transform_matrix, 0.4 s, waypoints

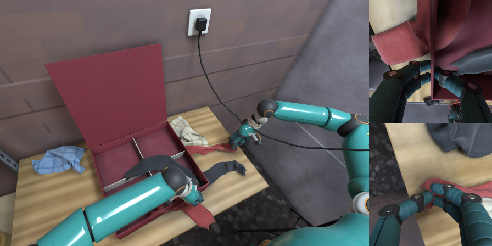R 521 -185 770, 4 26 -97, 11 96 26, 0, tips 0 -4 140, 12 8 145, -12 8 145. L 398 91 782, 2 -42 -91, 100 3 0, 0, tips 0 11 145, 12 -5 145, -12 -4 146. Base. Camera 224 278 1447, 56 -34 -75, -43 -90 8
right matrix: -0.994 0.106 0.041 0.521 0.113 0.960 0.256 -0.185 -0.012 0.259 -0.966 0.770; gripper: 0.000; thumb: 0.000 -0.004 0.140; index: 0.012 0.008 0.145; middle: -0.012 0.008 0.145
left matrix: -0.028 0.999 0.018 0.398 0.906 0.033 -0.422 0.091 -0.422 0.004 -0.907 0.782; gripper: 0.000; thumb: 0.000 0.011 0.145; index: 0.012 -0.005 0.145; middle: -0.012 -0.004 0.146
base: 0.000 0.000 0.000

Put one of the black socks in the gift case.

right matrix: -0.994 0.105 0.041 0.518 0.112 0.962 0.248 -0.177 -0.014 0.251 -0.968 0.800; gripper: 0.032; thumb: 0.000 -0.027 0.146; index: 0.012 0.026 0.147; middle: -0.012 0.026 0.147
left matrix: -0.032 0.999 0.018 0.398 0.907 0.037 -0.420 0.091 -0.420 0.003 -0.907 0.780; thumb: 0.000 0.012 0.145; index: 0.012 -0.006 0.145; middle: -0.012 -0.005 0.146
base: -0.001 0.000 0.000
